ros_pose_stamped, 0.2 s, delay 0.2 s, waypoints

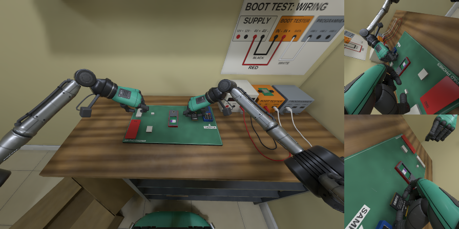R 574 -112 14, 20 0 -98, -2 100 -1, 18, tips 16 23 106, 17 68 107, 6 43 74, -10 40 66, -21 39 60. L 525 149 98, 34 -4 -94, 5 100 -2, 11, tips 18 -29 107, 17 -65 108, 6 -43 74, -10 -40 66, -22 -39 59. Base. Head 0 36. Camera 162 0 454, 70 0 -72, 0 -100 0
right_pose: {position: {x: 0.5738, y: -0.1122, z: 0.0145}, orientation: {x: -0.010, y: 0.995, z: -0.003, w: 0.102}}
right_gripper: {position: 0.0179}
right_thumb: {thumb_x: 0.0164, thumb_y: 0.0226, thumb_z: 0.1064}
right_index: {index_x: 0.0172, index_y: 0.0678, index_z: 0.1073}
right_middle: {middle_x: 0.0063, middle_y: 0.0431, middle_z: 0.0736}
right_ring: {ring_x: -0.0101, ring_y: 0.0400, ring_z: 0.0658}
right_little: {little_x: -0.0214, little_y: 0.0390, little_z: 0.0595}
left_pose: {position: {x: 0.5253, y: 0.1494, z: 0.0978}, orientation: {x: 0.024, y: 0.985, z: -0.016, w: 0.173}}
left_gripper: {position: 0.0108}
left_thumb: {thumb_x: 0.0176, thumb_y: -0.0286, thumb_z: 0.1067}
left_index: {index_x: 0.0174, index_y: -0.0654, index_z: 0.1080}
left_middle: {middle_x: 0.0064, middle_y: -0.0433, middle_z: 0.0737}
left_ring: {ring_x: -0.0097, ring_y: -0.0405, ring_z: 0.0657}
left_little: {little_x: -0.0217, little_y: -0.0394, little_z: 0.0594}
base: {forward: 0.0000, left: 0.0000, turn_left: 0.000}
head: {pan: 0.000, tilt: 0.627}

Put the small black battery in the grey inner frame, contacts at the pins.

right_pose: {position: {x: 0.5741, y: -0.1122, z: 0.0137}, orientation: {x: -0.006, y: 0.995, z: -0.002, w: 0.101}}
right_gripper: {position: 0.0021}
right_thumb: {thumb_x: 0.0169, thumb_y: 0.0258, thumb_z: 0.1062}
right_index: {index_x: 0.0182, index_y: 0.0638, index_z: 0.1063}
right_middle: {middle_x: 0.0063, middle_y: 0.0431, middle_z: 0.0682}
right_ring: {ring_x: -0.0100, ring_y: 0.0400, ring_z: 0.0606}
right_little: {little_x: -0.0204, little_y: 0.0401, little_z: 0.0552}
left_pose: {position: {x: 0.5256, y: 0.1495, z: 0.0973}, orientation: {x: 0.021, y: 0.985, z: -0.017, w: 0.172}}
left_gripper: {position: 0.0109}
left_thumb: {thumb_x: 0.0176, thumb_y: -0.0282, thumb_z: 0.1067}
left_index: {index_x: 0.0174, index_y: -0.0652, index_z: 0.1080}
left_middle: {middle_x: 0.0063, middle_y: -0.0435, middle_z: 0.0727}
left_ring: {ring_x: -0.0097, ring_y: -0.0406, ring_z: 0.0655}
left_little: {little_x: -0.0214, little_y: -0.0392, little_z: 0.0586}
base: {forward: 0.0003, left: -0.0002, turn_left: 0.000}
